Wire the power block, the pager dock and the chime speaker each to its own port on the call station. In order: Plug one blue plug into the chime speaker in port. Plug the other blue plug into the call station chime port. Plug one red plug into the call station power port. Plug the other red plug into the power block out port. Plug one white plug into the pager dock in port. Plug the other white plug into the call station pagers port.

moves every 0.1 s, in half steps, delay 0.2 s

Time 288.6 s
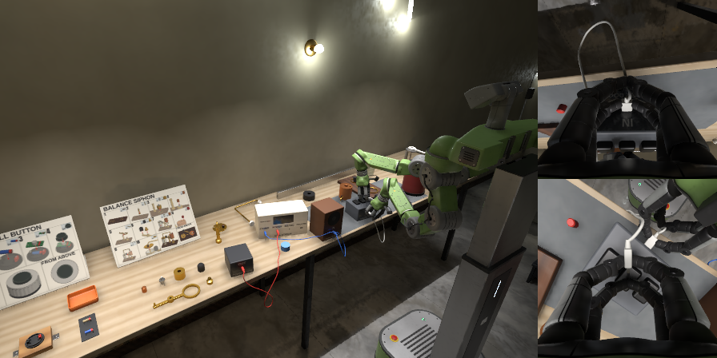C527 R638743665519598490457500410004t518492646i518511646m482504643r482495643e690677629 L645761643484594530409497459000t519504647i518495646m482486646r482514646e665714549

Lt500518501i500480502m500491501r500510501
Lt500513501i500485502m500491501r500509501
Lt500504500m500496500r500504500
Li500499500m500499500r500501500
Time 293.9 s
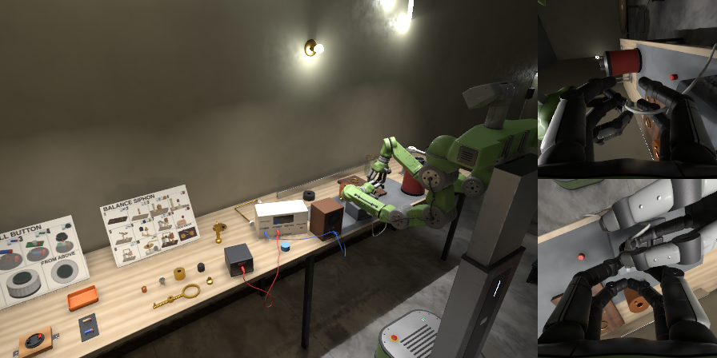C527 R650725671475597493407474476004t518492646i518511646m482505644r482495644e716696625 L653727658579524556476597493026t518521647i518478646m482479647r482521647e650708561

Lt500495500i500505500m500505500r500494500
Lt500495500i500505500m500505500r500494500
Lt500495500i500505500m500505500r500500499
Lt500495500i500505500m500502500
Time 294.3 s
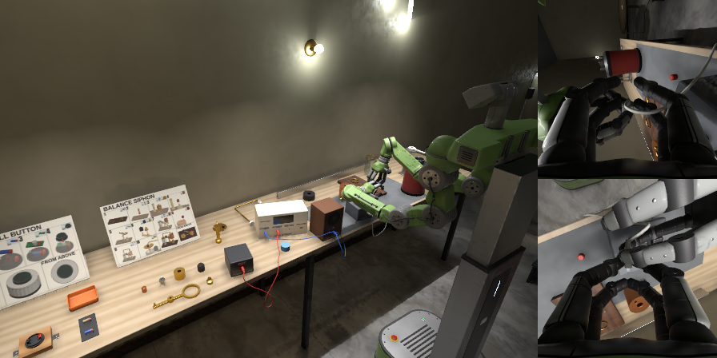C527 R650725671475597493407474476004t518492646i518511646m482505644r482495644e716696625 L653727658579524556476597493015t518515647i518484647m482484647r482517647e650708561

Lt500495500i500505500m500500499r500500499
Lt500495500i500505500m500499500
Lt500495500i500505500r500499500
Li500505500
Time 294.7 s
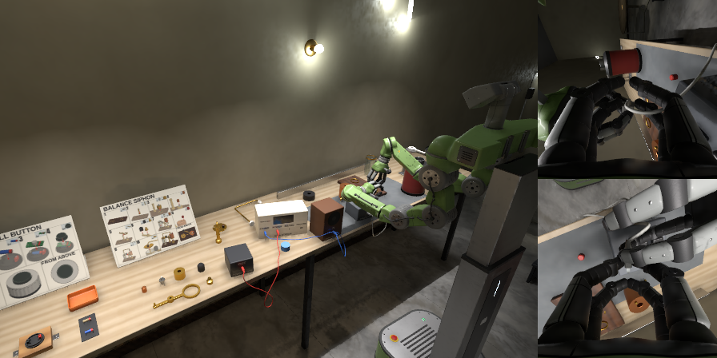C527 R650725671475597493407474476004t518492646i518511646m482505644r482495644e716696625 L653727658579524556476597493003t518509647i518490647m482486647r482518647e650708561

Lt500498499i500504499m500505499r500495499
Lt500491495i500514493m500515494r500485494
Lt500483490i500524485m500526487r500474488
Lt500479486i500531479m500532481r500467482
Lt500480487i500530480
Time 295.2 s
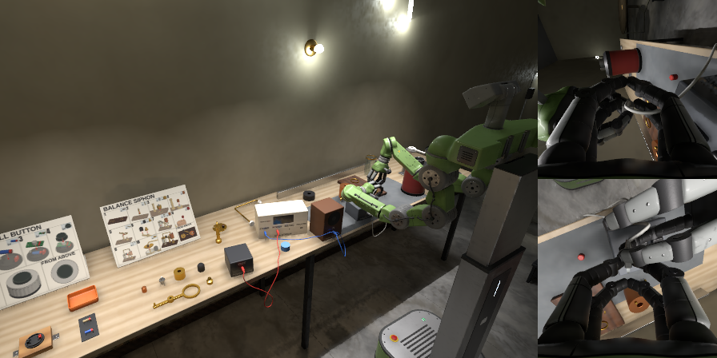C527 R650725670475596493407474476004t518492646i518511646m482505644r482495644e716696625 L653727658579524556476597493000t518505646i518494646m482487646r482516646e650708561

Lt500480488
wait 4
L500498497
hold
hold
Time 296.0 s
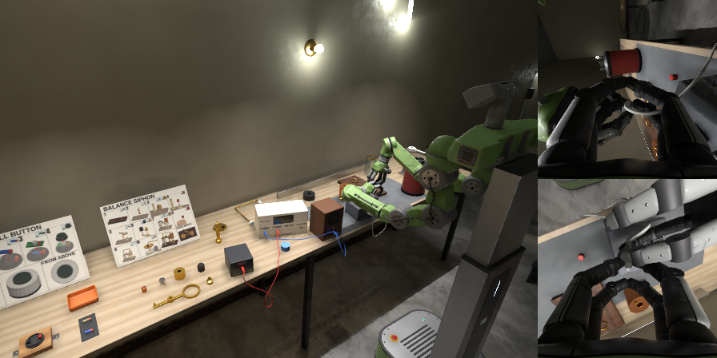C527 R650725670475596493407474476004t519492646i518512646m482505644r482495644e716696625 L653727658579524556476597493000t518504645i518494646m482488646r482516646e650708561

hold
Rt500512495i500482492m500485493r500515493
Rt500501500i500499500m500499500r500501500
Rt500499500i500501500m500501500r500499500
Rt500499499i500501499m500501499r500499499
Rt500498499i500501499m500501499r500499499
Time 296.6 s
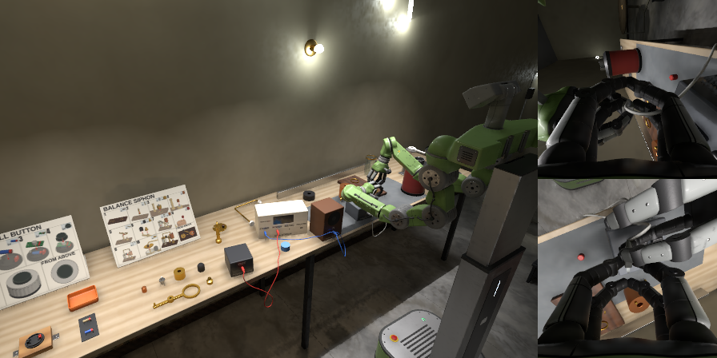C527 R650725670475596493407474476005t519491647i518513647m482506645r482494645e716696625 L653727658579524556476597493000t518504645i518494646m482488646r482516646e650708561

Rt500497500i500501500m500502500r500498500
Rt500491500i500507500m500509501r500491501
Rt500488500i500512499m500513501r500487501
Ri500510499m500512501r500488501
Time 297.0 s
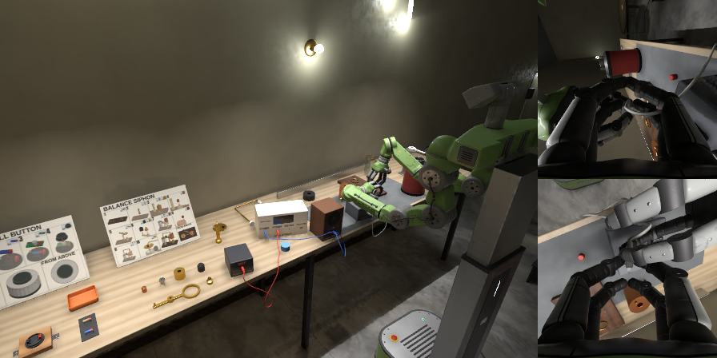C527 R650725671475597493407474476011t519489646i518516647m482508645r482492645e716696625 L653727658579524556476597493000t518504645i518494646m482488646r482516646e650708561

Ri500503500m500508501r500492501
Ri500498501
hold
R503492502
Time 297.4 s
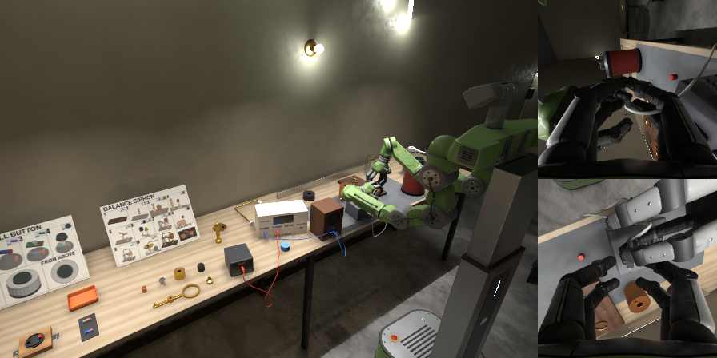C527 R650725671475597493407474476032t519477646i518526646m482521646r482479646e716696625 L653727658579524556476597493000t518504645i518494646m482488646r482516646e650708561

R505482506
R508468513 L501498498500500503500
R513452522501500498500 L501500498500500507500
R529450532505498496500 L502502494496496519500
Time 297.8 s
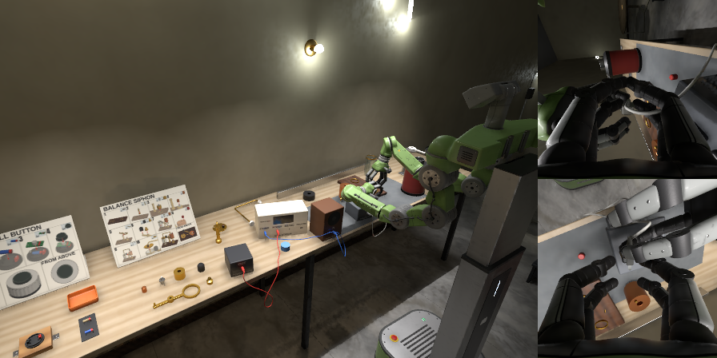C527 R650724671475596493407474476030t519477646i518523647m482522646r482478646e716695625 L653727658579524556476597493000t518504645i518494646m482488646r482516646e650708561

R551462539510494493500 L503506482489492537500
R576478545516490492500 L507506460485488556500
R597492551523486490500e544482491 L513504437482484574500e530500467
R610500553527482488500 L518500420479484584500
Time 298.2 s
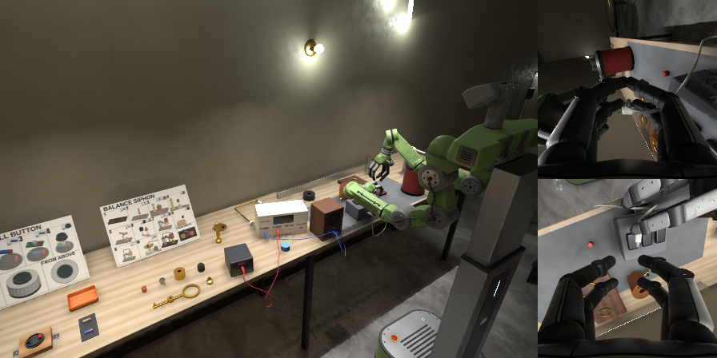C527 R656715678477597496406477473030t519477646i518523647m482522646r482478646e717688628 L653728657573537557462592488000t518504645i518494646m482488646r482516646e653708558

R610502550528482486500 L520498414478482589500
R599502548527482488500 L518500416475484586500
R581502542522484491500 L517500425474488581500
R557504531516490495500 L513502440478490569500
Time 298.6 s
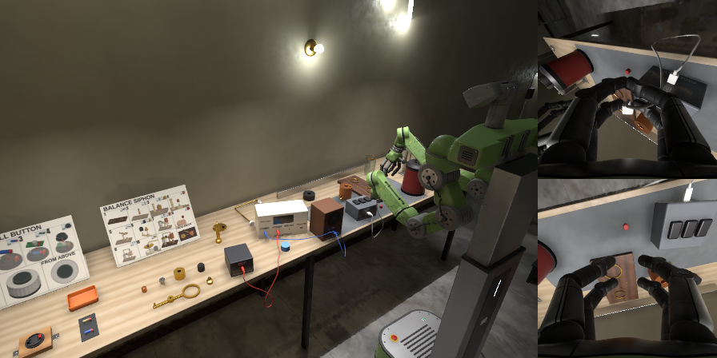C527 R681715691485598514410492457030t519477646i518523647m482522646r482478646e729688625 L655730639525581554417546468000t518504645i518494646m482488646r482516646e667708537

R528504516510496497500 L508502456484494551500
R509502504505498496500 L505502474490496530500
hold
hold
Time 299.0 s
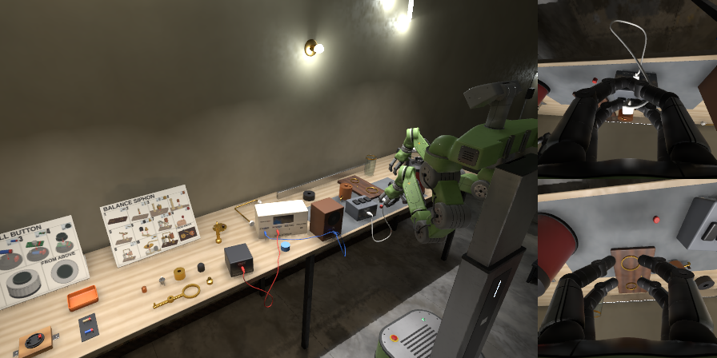C527 R691715697487597522413499451030t519477646i518523647m482522646r482478646e732691623 L656730628485589543409505459000t518504645i518494646m482488646r482516646e666707531

R501498498 L502500497
hold
R501498498 Le501486498
hold
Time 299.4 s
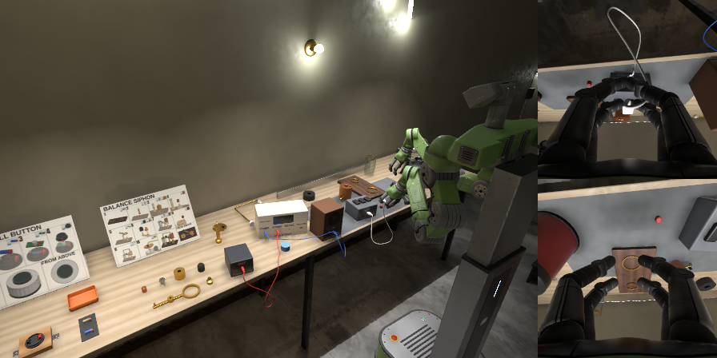C527 R691715697488597523413500451030t519477646i518523647m482522646r482478646e732691623 L656731627480589541409499458000t518504645i518494646m482488646r482516646e666707531

hold
hold
hold
hold
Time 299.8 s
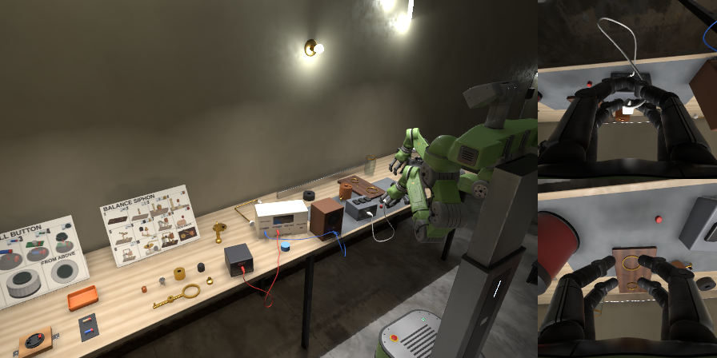C527 R691715697488597523413500451030t519477646i518523647m482522646r482478646e732691623 L656731627481589541409499458000t518504645i518494646m482488646r482516646e666706531

hold
hold
hold
hold
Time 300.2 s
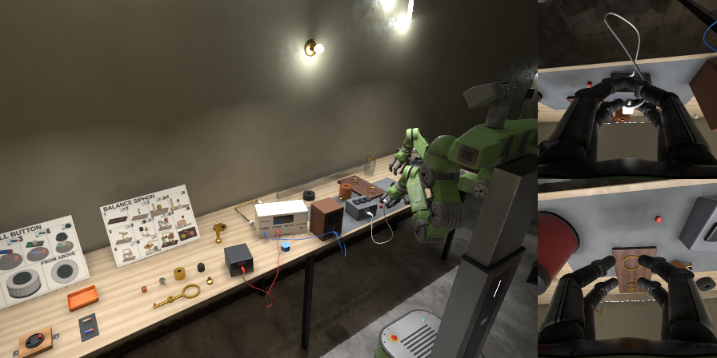C527 R691715697488597523413500451030t519477646i518523647m482522646r482478646e732691623 L656731627481589541409499458000t518504645i518494646m482488646r482516646e666706531

hold
hold
hold
hold
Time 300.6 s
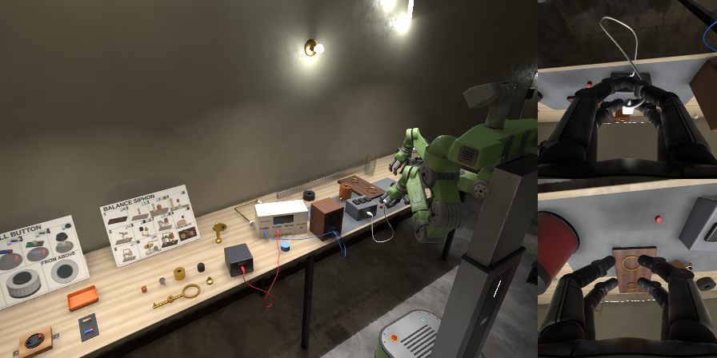C527 R691715697488597523413500451030t519477646i518523647m482522646r482478646e732691623 L656731627481589541409499458000t518504645i518494646m482488646r482516646e666706531

hold
hold
hold
hold
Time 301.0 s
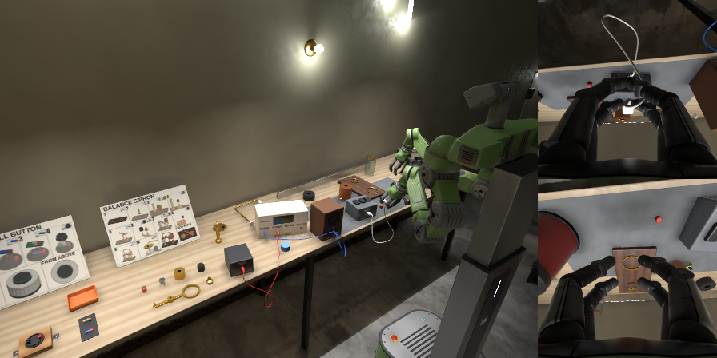C527 R691715697488597523413500451030t519477646i518523647m482522646r482478646e732691623 L656731627481589541409499458000t518504645i518494646m482488646r482516646e666706531

B500503500
B499509500
B499518500
R495496494500500500500 B500527501
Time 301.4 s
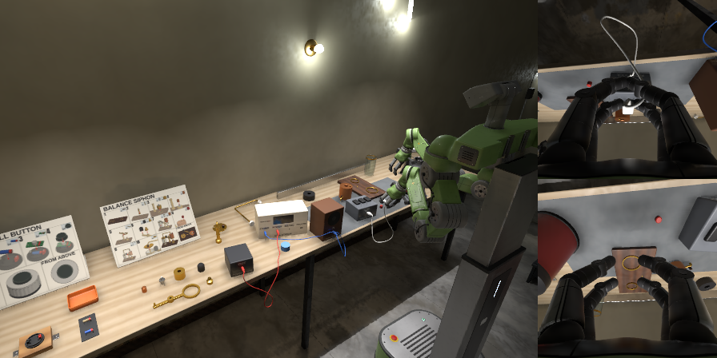C527 R691715697487597523413500451030t519477646i518523647m482522646r482478646e732691623 L656731627480589541409499458000t518504645i518494646m482488646r482516646e665706530

B500535501
B499542501
B499548500
B499554500
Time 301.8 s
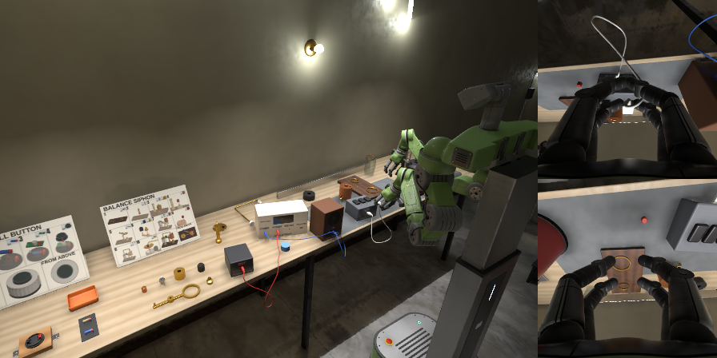C527 R677715689487597522413500451030t519477646i518523647m482522646r482478646e719691615 L643731619480589541409499458000t518504645i518494646m482488646r482516646e653706522

B499558501
B499562501
B499565501
B499567501
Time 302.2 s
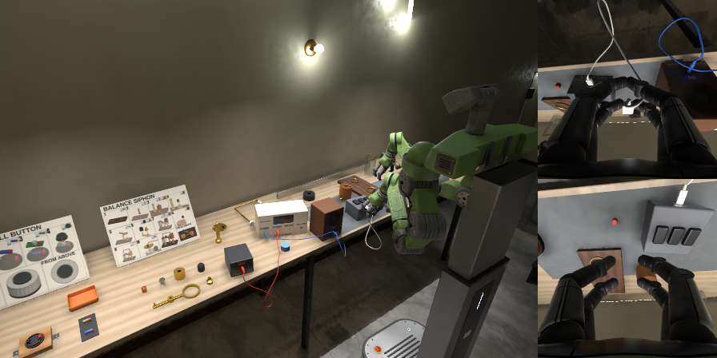C527 R657715676487597522413500450030t519477646i518523647m482522646r482478646e698691603 L622731606480589541409499458000t518504645i518494646m482488646r482516646e632706510

B499566501
B499565501
B499563501
B499560501
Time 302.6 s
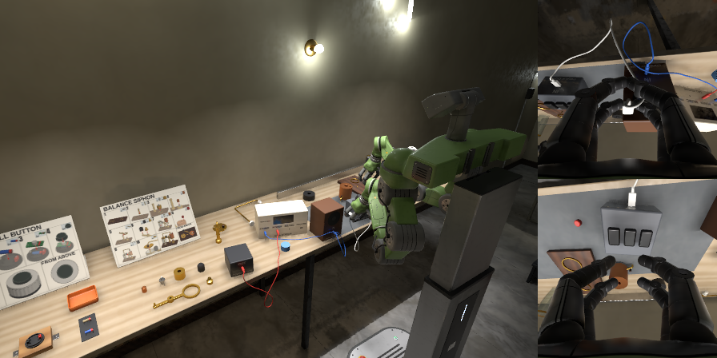C527 R634715663487597522413500450030t519477646i518523647m482522646r482478646e680691592 L600731593481589541409500458000t518504645i518494646m482488646r482516646e613706499

B499557501
B499551501
B499544501
B500538500
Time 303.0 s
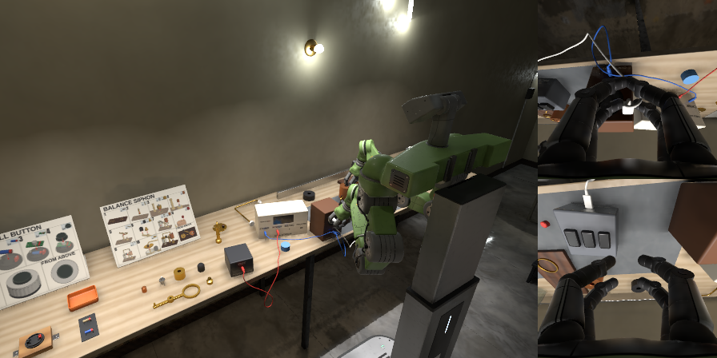C527 R612715650487597522413500450030t519477646i518523647m482522646r482478646e657691579 L578731580480589541409500458000t518504645i518494646m482488646r482516646e591706485

B500531500
B500522500
B499513500
hold
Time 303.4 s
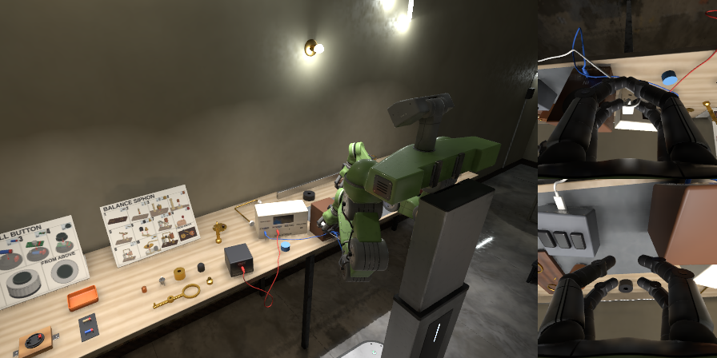C527 R599715642487597522413500450030t519477646i518523647m482522646r482478646e643691570 L565731572480589541410500457000t518504645i518494646m482488646r482516646e577706477

R507500500
hold
hold
hold
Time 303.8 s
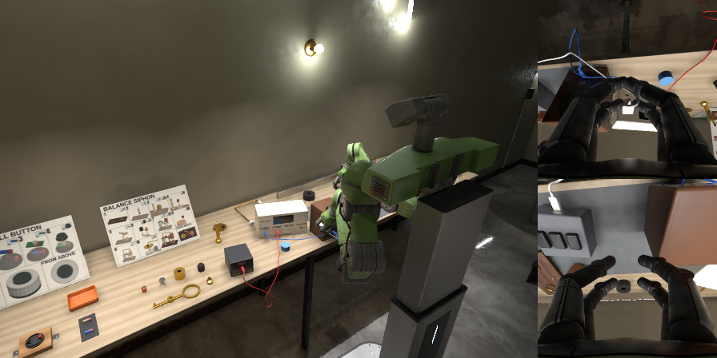C527 R598715641487597522413500450030t519477646i518523647m482522646r482478646e640691568 L564731571480589541409500458000t518504645i518494646m482488646r482516646e574706475

hold
hold
hold
hold
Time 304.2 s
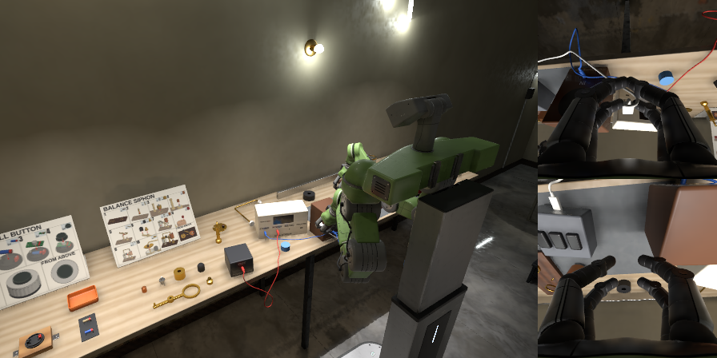C527 R598715641487597522413500450030t519477646i518523647m482522646r482478646e640691568 L564731571480589541410500457000t518504645i518494646m482488646r482516646e574706475

hold
hold
hold
hold
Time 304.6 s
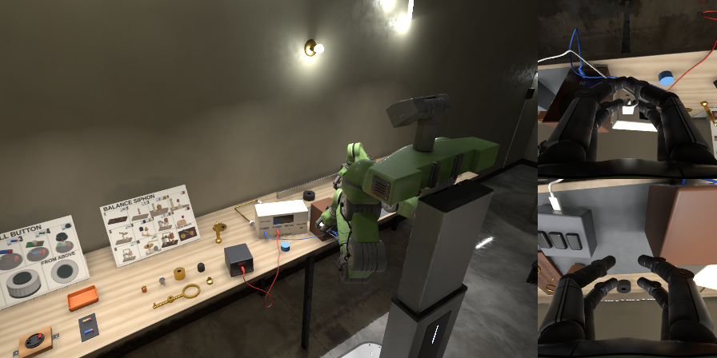C527 R598715641487597522413500450030t519477646i518523647m482522646r482478646e640691568 L564731571480589541410499457000t518504645i518494646m482488646r482516646e574706475

R482500497500498500500t500501500i500498499m500499500r500501500 L490508510498504499500
R460502497500496500500t500504500i500494499m500496500r500504500 L478522529496508499500
R428508498500494500500i500495500 L460540553494514498500
R400512500500492500500t500504500i500496500m500496500r500504500 L447554573492520497500
